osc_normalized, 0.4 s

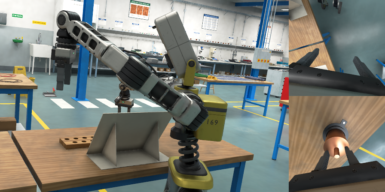R 278 -704 117, -7 -20 -98, 95 -33 0, 50. L 503 234 448, 0 0 -100, 0 100 0, 110. Base. Camera 302 1314 637, -7 -98 -18, -99 5 12

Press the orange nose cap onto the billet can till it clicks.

[-0.016, 0.014, 0.290, 0.000, 0.000, 0.000, 0.10, 0.000, 0.000, 0.000, 0.000, 0.000, 0.000, -1.00, 0.000, 0.000, 0.000]
